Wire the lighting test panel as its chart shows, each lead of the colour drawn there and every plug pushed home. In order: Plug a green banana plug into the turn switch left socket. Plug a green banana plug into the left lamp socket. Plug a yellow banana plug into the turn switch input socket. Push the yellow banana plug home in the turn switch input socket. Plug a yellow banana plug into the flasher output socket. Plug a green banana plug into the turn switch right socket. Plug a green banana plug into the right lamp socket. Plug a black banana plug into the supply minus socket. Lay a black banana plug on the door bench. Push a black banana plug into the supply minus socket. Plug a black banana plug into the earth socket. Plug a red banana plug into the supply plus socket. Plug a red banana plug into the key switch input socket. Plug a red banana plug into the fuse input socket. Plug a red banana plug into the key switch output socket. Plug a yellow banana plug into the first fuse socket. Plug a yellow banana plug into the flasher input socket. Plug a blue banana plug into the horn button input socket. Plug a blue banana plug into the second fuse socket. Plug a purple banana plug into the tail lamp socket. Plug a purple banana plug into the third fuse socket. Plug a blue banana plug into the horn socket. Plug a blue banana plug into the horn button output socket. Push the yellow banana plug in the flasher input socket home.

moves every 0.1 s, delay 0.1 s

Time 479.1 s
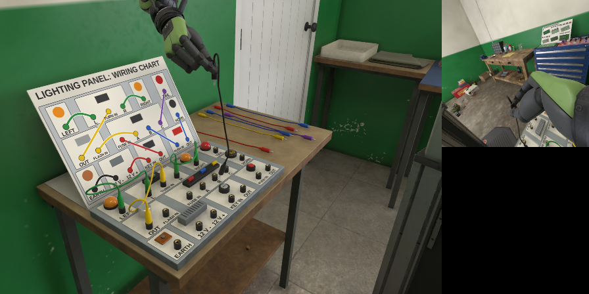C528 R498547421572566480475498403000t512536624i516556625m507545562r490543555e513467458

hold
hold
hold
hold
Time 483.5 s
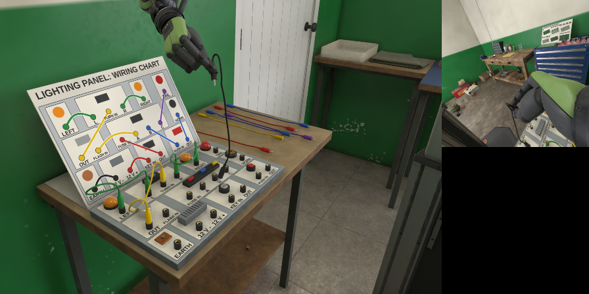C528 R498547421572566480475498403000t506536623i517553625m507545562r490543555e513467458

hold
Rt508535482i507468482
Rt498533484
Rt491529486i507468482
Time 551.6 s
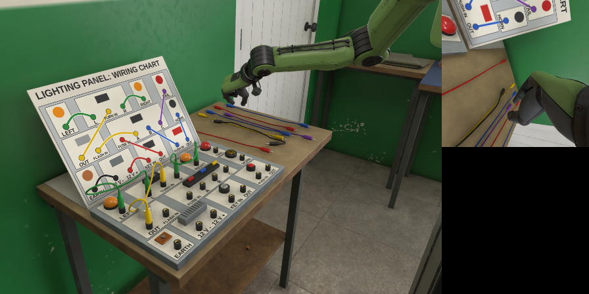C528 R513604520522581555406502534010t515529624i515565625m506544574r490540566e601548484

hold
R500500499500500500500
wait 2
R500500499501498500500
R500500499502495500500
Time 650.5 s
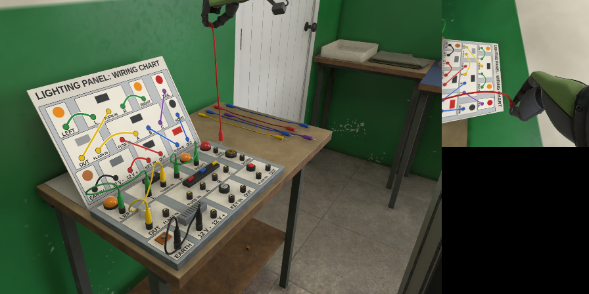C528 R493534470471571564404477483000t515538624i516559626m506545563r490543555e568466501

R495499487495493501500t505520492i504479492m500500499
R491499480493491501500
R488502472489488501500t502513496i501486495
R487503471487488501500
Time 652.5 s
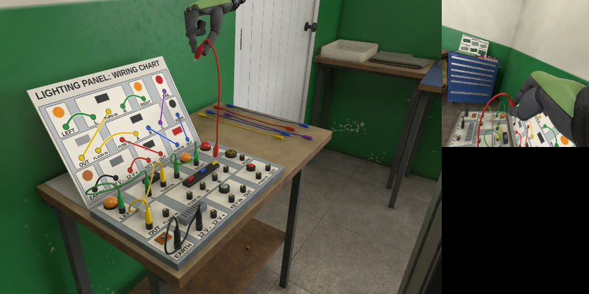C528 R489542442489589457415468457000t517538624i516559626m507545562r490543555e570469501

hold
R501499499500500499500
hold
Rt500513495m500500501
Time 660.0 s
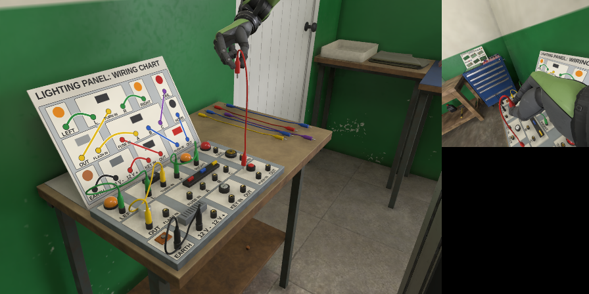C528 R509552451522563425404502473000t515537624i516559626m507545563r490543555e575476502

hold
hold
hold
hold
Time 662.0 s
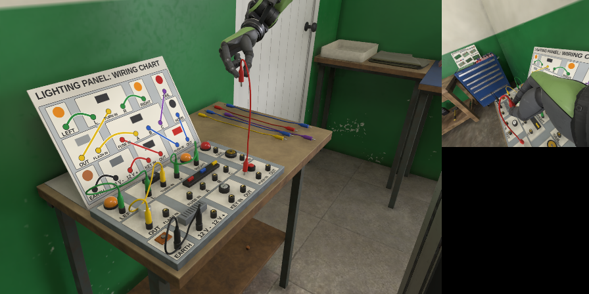C528 R511558451516564425402504482000t515537624i516559626m507545563r490543555e579479503

R483503490499515505500
R485505489499516505500
R486507489499517505500t503516494i502485495
R487508490498518505500t503518493i503482494
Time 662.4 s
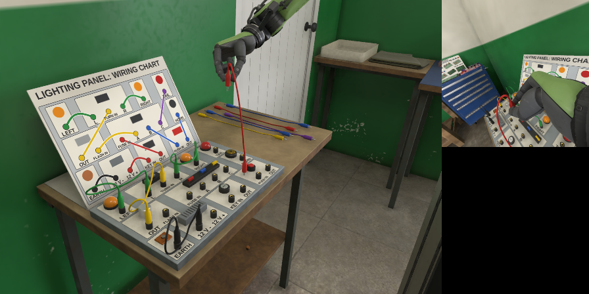C528 R503559448496564423400497503000t515537624i516559626m507545563r490543555e586489502

R487508491498518504500t503516494i503484495
R488508491498518503500t502513495i502486495
R488509490498518502500
R488510489498518501500
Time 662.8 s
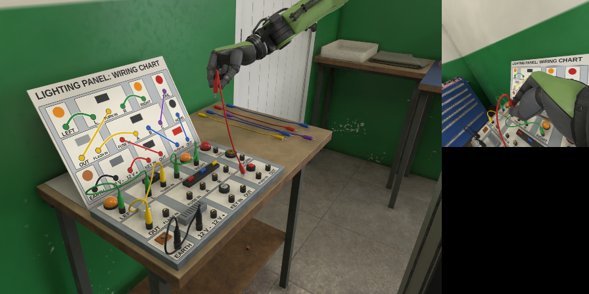C528 R496562444472561426405491529000t516538624i516560626m507545563r490543555e596505497

R487511489498517500500
R486513487498517499500
R485517485499517498500
R484520483500515496500
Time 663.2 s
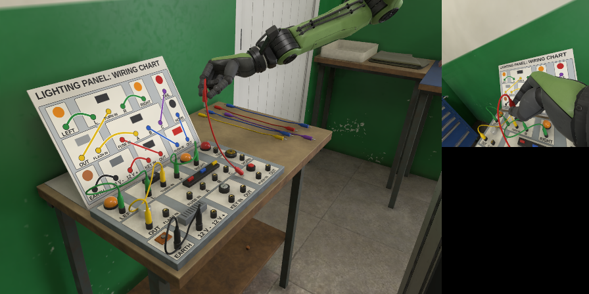C528 R490567441453558434416492553000t516538624i516559626m507545563r490543555e602523484

R484521482500512495500
R486522481500508495500t501515495i502485495
R489523481501505495500t501514495i502486495
R492523480501503495500
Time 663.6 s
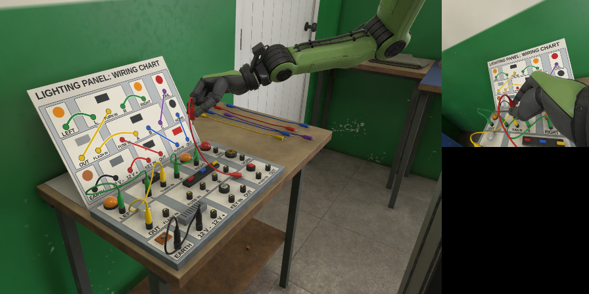C528 R483576434446561443426498567000t516538624i516559626m507545563r490543555e601541464

R494522479501501496500
R497521477501499497500
R501520475501498498500
R504519474500497499500
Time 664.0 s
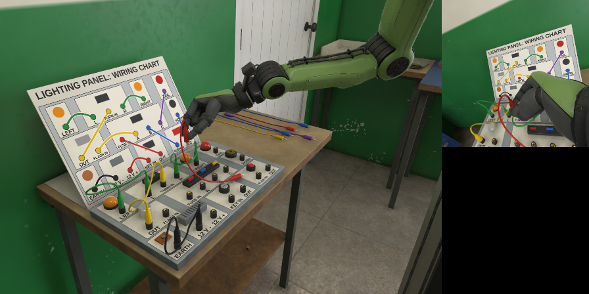C528 R480586425448565445427501569000t516538624i516559626m507545563r490543555e598548450

R507518473500497500500
R510517474500496500500
R512516476500496500500
R515515478500497500500
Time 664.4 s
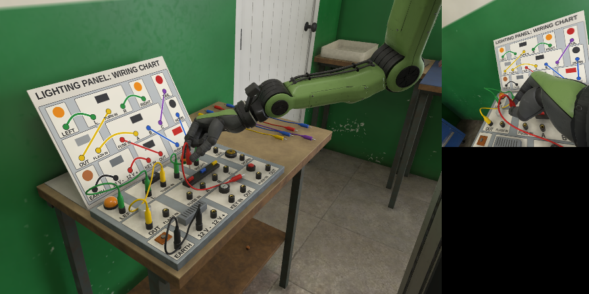C528 R483594414452566442424501565000t516538624i516559626m507545563r490543555e599551439

R518514479500497500500
R519513481500497500500
R518511483500498500500
R516509486500498500500
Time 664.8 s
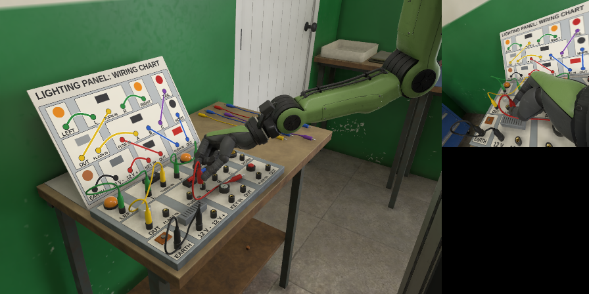C528 R490600405454566440421501562000t516538624i516559626m507545563r490543555e604552432

R513508490
R509505493500499500500
R506503495
hold
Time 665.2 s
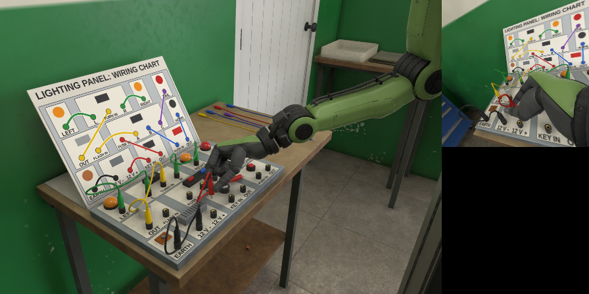C528 R495604400456566439420501560000t516538624i516559626m507545563r490543555e608552428

hold
hold
R500502500
R500505500500500501500
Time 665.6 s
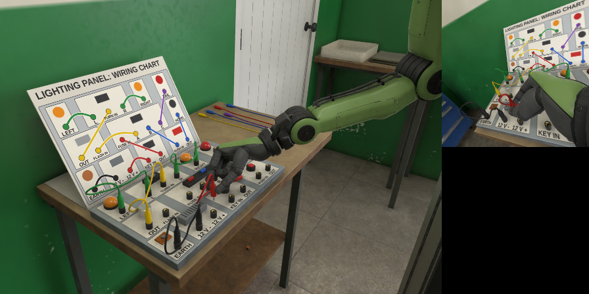C528 R496604400456566439420501560000t516538624i516559626m507545563r490543555e609552428

R501507499499500502500
R501509499499500502500
R501511500499500502500
R501510501500500502500
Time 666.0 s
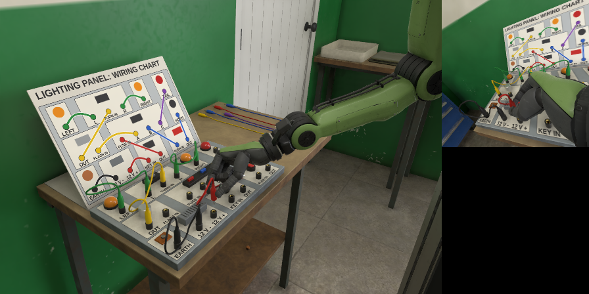C528 R496607399454565439420500560000t516538624i516559626m507545563r490543555e608552427

R500508500500500502500t500513495
R500505500
hold
hold
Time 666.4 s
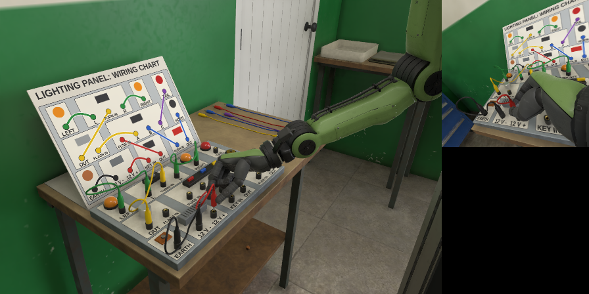C528 R497610399453563438420498560000t515538624i516559626m507545563r490543555e607552427

R500500500
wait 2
R499501500
R499502500
R499503500
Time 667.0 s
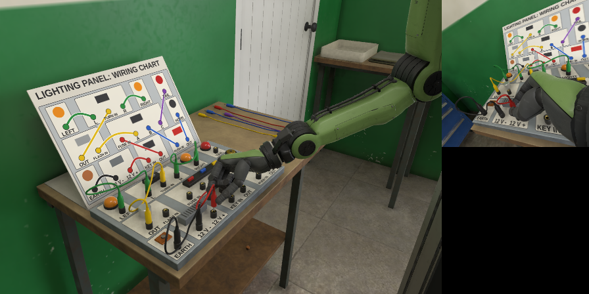C528 R496611399453563438420498560000t515537624i516559626m507545563r490543555e606552427

R500503500
R500504499
R499504499
R499503500
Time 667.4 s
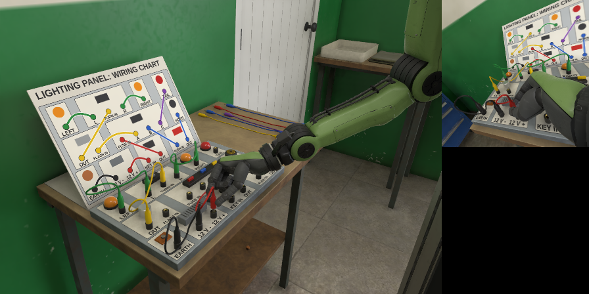C528 R496612399453563438420498560000t515537624i516559626m507545563r490543555e606553426

R500503500t501515495i502485495
Rt501518494i503482494
Rt502520492i504479492
Rt502523491i505476490
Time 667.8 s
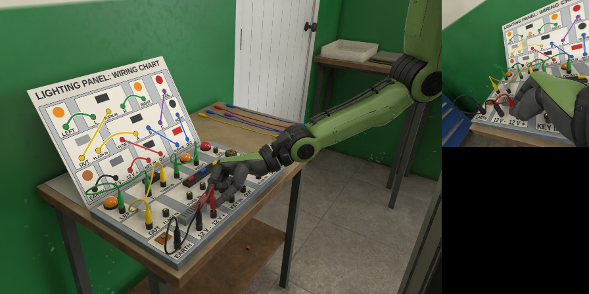C528 R496612399453563438420498560000t516538624i516559626m507545563r490543555e605553426

Rt502525489i504473488
Rt502527487i505471486
R500502500
R500503500
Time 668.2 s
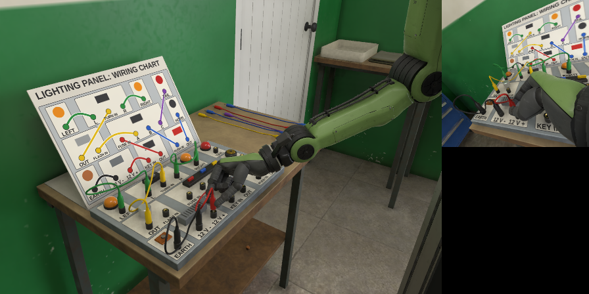C528 R496613399453563438420498560000t516539624i516559626m507545563r490543555e605553426

R501503500
R501504500
R501506500
R501507500
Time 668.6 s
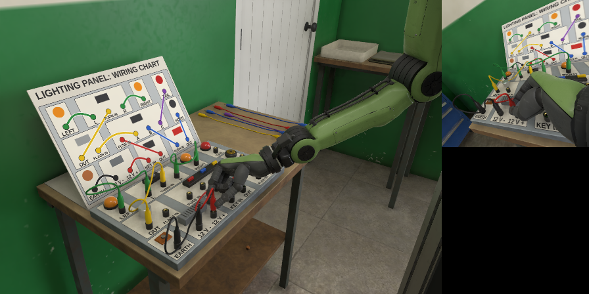C528 R496613399453563438420498560000t516539624i516559626m507545563r490543555e605553426

R501508500
R501509500
R501509500
hold
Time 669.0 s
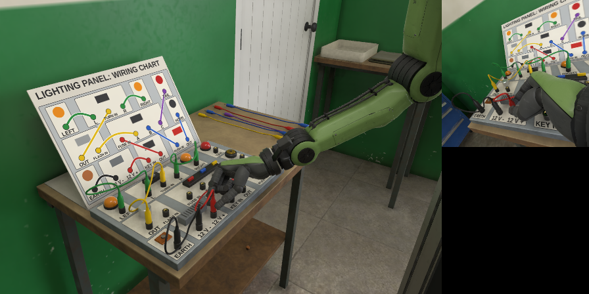C528 R496615400452563438420498560000t517539624i516559626m507545563r490543555e604553426

R501506500
hold
hold
hold
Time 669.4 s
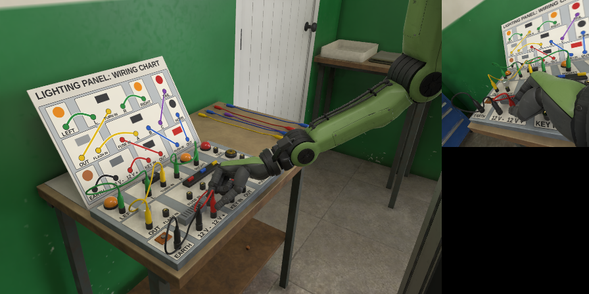C528 R496615400452562438420497560000t517539624i516559626m507545563r490543555e604553426

hold
hold
hold
R501505500
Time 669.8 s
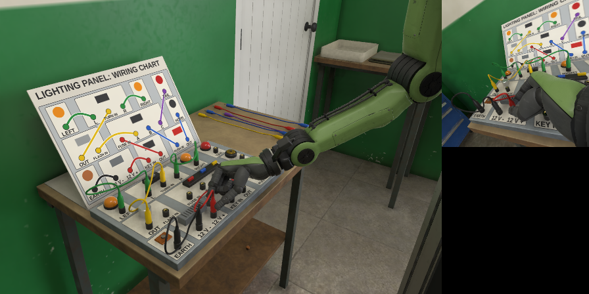C528 R496615400452562438420497560000t517539624i516559626m507545563r490543555e604553426

R502504500
R501502500
R501501500
R501500500
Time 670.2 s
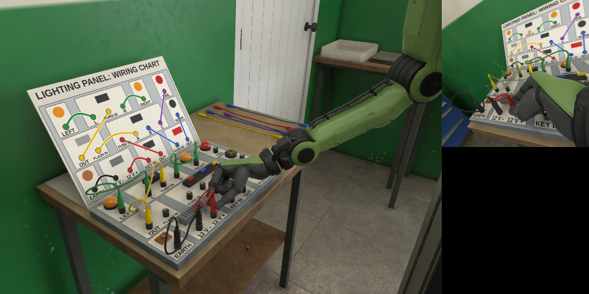C528 R496615400453563438420498560000t516539624i516559626m507545563r490543555e604553426

R501499500
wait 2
R501501500t502522491i504474489m500500499
Rt501516494i503481493r500501500
R500503501t501519493i503478491
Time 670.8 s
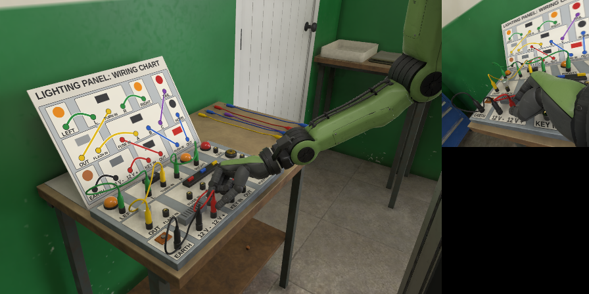C528 R496615400453563438420498560000t515539624i516559626m507545563r490543555e605553426

R500505501t501521491i503475489
R500506500t502525489i504473488
R501508500t502528487i505471486
Rm500500501
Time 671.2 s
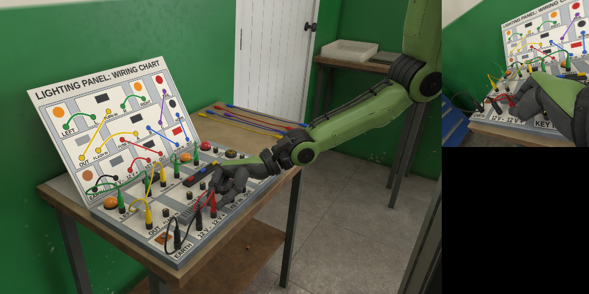C528 R496615400452563438420498560000t517538624i518559626m507545562r490544555e604553426

R501508500t501527488
hold
R501508501500500498500
hold
hold
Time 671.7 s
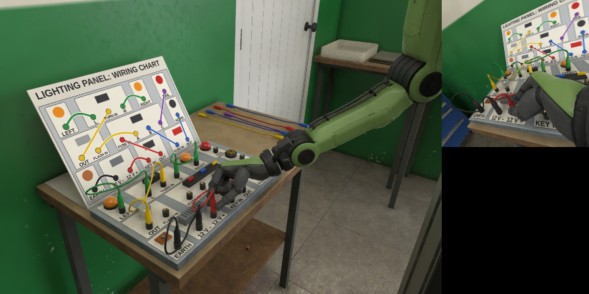C528 R496615400452562438420497560000t517538624i517558626m507545563r490544555e604553426

R501506500
R500505500
R500504500
R500502500
R500501500
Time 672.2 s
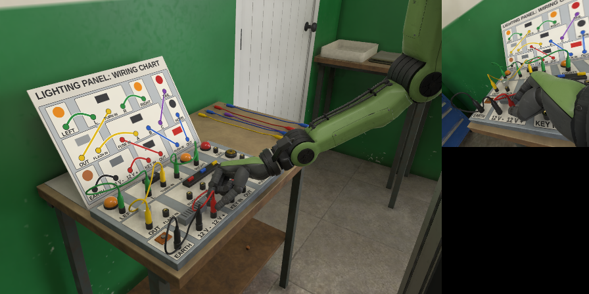C528 R496615400452563438420498560000t517538624i517558626m507545563r490544555e604553426

R500501500
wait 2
Rt501514495i502485494
Rt501500500i500499500
Rt500498500i500501500
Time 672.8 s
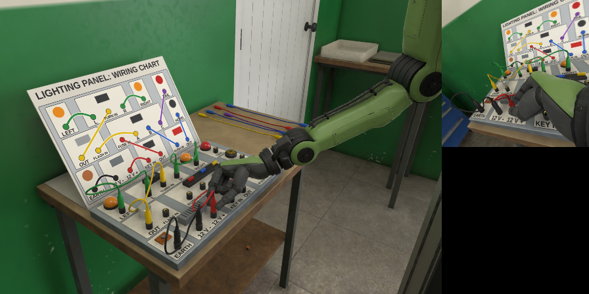C528 R496615400453563438420498560000t516538624i517559626m507545563r490544555e604553426

Rt500497500i500502500
Rt499497500i499503500
Rt499493500i499506499m500499503r500499503
Ri498505499m500499507r500497506
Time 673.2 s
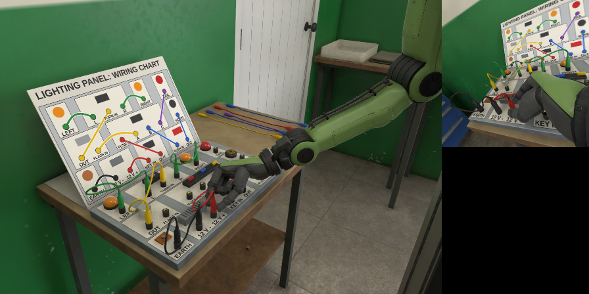C528 R496615400453563438420499560005t516534624i517562626m507545563r490544555e604553426

Ri499502499m500499503r500497507
Ri499500500m500499506r500498507
Rm500500505
Rr500500503
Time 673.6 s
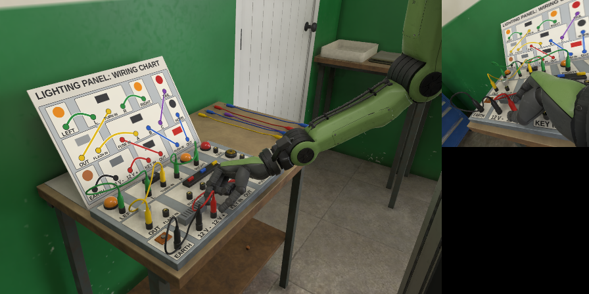C528 R496615400453563438420499560011t515529624i515566625m507543570r490540564e604553426

hold
Rm499500502r500500501
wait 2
R501498501500500501500
R503494503500500502500
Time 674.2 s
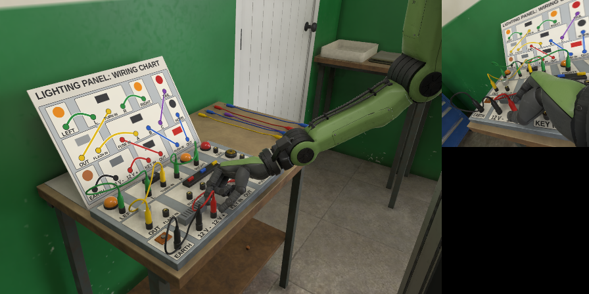C528 R496615400453563438420499560011t515528624i515566626m506543574r490540566e604553426

R505489507500499504500
R508483511501499506500
R511476515502498507500
R513471518503497505500
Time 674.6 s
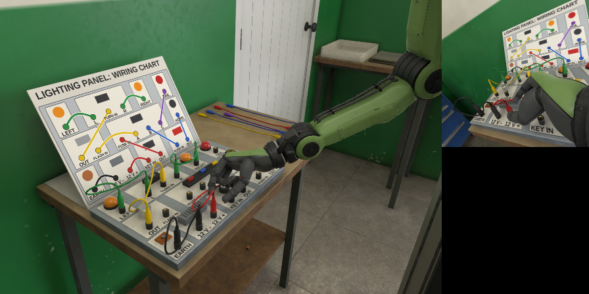C528 R499609403450561438419493559011t515528624i515566626m506543574r490540566e608552429

R515471520506497500500
R516474522509497494500
R517479524511497490500
R518484526511497489500
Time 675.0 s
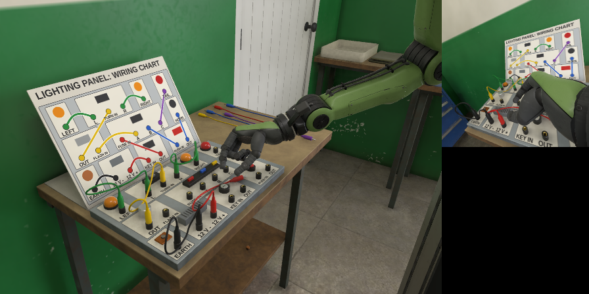C528 R506598412455568443416490554011t515528624i515566626m506543574r490540566e618547440

R520489526512498488500
R520494525512498486500
R521497524512499486500
R522500524512500486500
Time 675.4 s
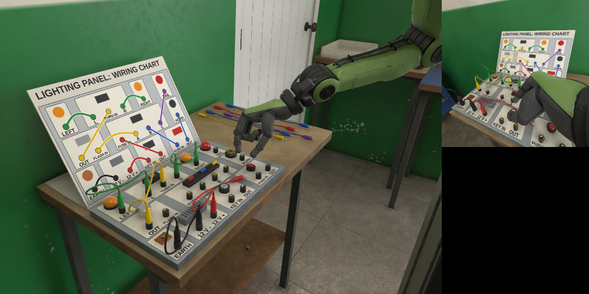C528 R515595424471584455413497550011t515528624i515566626m506543574r490540566e622541455

R522501525512501486500
R521502526512502486500
R521503526512503486500
R522503526512503486500
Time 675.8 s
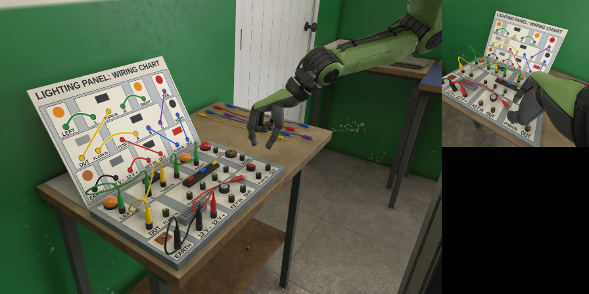C528 R525596435489595471415506552011t515528624i515566626m506543574r490540566e622535465

R522502526512504486500
R522502527512505486500
R522502527511506486500
R522502526511507487500
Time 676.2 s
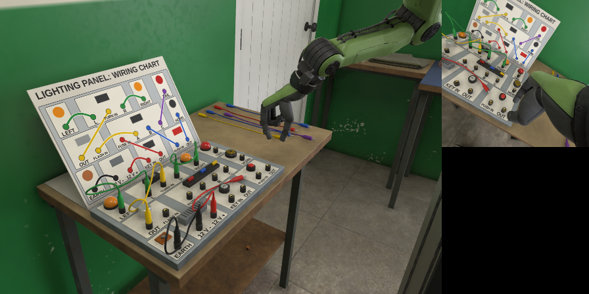C528 R535598448508599488421514559011t515528624i515566626m506543574r490540566e621531471

R522501526511508487500
R522501526511508487500
R521500526511508487500
R521500526511509487500
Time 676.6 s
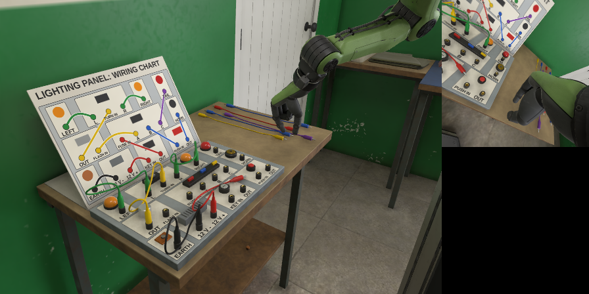C528 R546599460527596501431518570011t515528624i515566626m506543574r490540566e619529474

R522500526511510488500
R522500527511510488500
R522500526511510488500
R521501526511510488500
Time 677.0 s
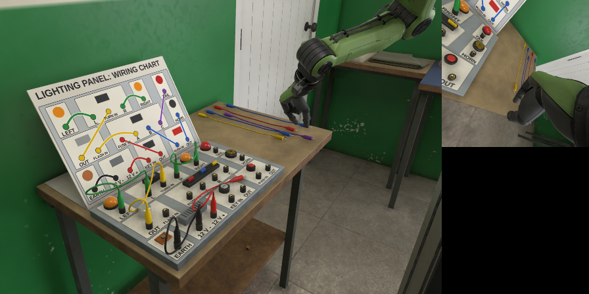C528 R556599472544589510446518582011t515528624i515566626m506543574r490540566e617528475

R521501525510511489500
R520501524510511489500
R520503523510512489500
R520504523510512490500
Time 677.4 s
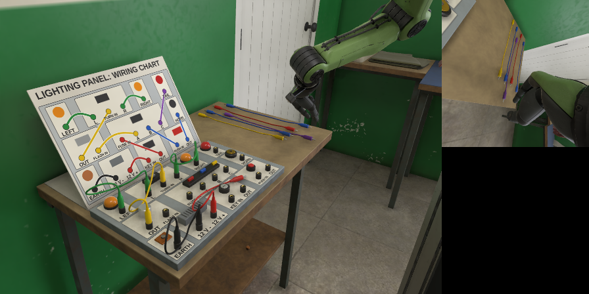C528 R566600483560579514463513592011t515528624i515566626m506543574r490540566e615529476

R520506521509513491500
R520508520509513491500
R518510518508513492500
R516511516507512493500
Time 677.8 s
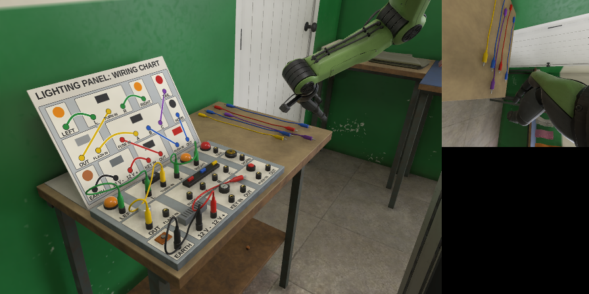C528 R576603492573568510483504598011t515528624i515566626m506543574r490540566e612531474

R513511512506510495500
R511509508505508497500
R507506505503505498500
R504504503502503499500
